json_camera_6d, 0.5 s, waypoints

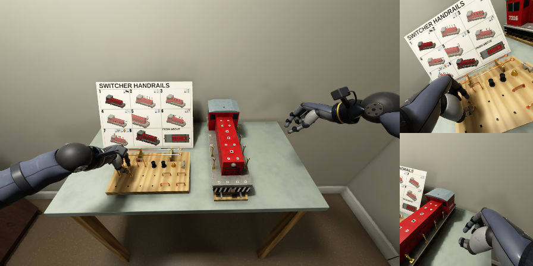R 310 -20 580, -50 61 62, -2 -72 70, 4, tips 15 32 125, 16 60 125, 6 43 74, -10 40 66, -21 39 59. L -269 125 619, 17 71 68, 11 67 -73, 6, tips 15 -31 124, 16 -62 126, 7 -44 74, -10 -40 66, -21 -39 59. Base. Camera 1376, 0 -76 -65
{"right": {"position": [0.310, -0.020, 0.580], "rotation": [-0.866, -0.337, -0.369, -0.018, -0.717, 0.697], "gripper": 0.004, "thumb": [0.015, 0.032, 0.125], "index": [0.016, 0.060, 0.125], "middle": [0.006, 0.043, 0.074], "ring": [-0.010, 0.040, 0.066], "little": [-0.021, 0.039, 0.059]}, "left": {"position": [-0.269, 0.125, 0.619], "rotation": [0.980, -0.195, -0.039, 0.105, 0.674, -0.732], "gripper": 0.006, "thumb": [0.015, -0.031, 0.124], "index": [0.016, -0.062, 0.126], "middle": [0.007, -0.044, 0.074], "ring": [-0.010, -0.040, 0.066], "little": [-0.021, -0.039, 0.059]}, "base": [0.000, 0.000, 0.000]}

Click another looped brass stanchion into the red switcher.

{"right": {"position": [0.310, -0.020, 0.580], "rotation": [-0.866, -0.337, -0.369, -0.018, -0.717, 0.697], "gripper": 0.004, "thumb": [0.015, 0.032, 0.124], "index": [0.015, 0.060, 0.125], "middle": [0.006, 0.044, 0.074], "ring": [-0.010, 0.040, 0.067], "little": [-0.021, 0.039, 0.059]}, "left": {"position": [-0.269, 0.128, 0.622], "rotation": [0.980, -0.196, -0.038, 0.106, 0.674, -0.731], "gripper": 0.002, "thumb": [0.015, -0.035, 0.124], "index": [0.016, -0.056, 0.126], "middle": [0.007, -0.044, 0.075], "ring": [-0.010, -0.040, 0.066], "little": [-0.021, -0.039, 0.059]}, "base": [0.000, 0.000, 0.000]}
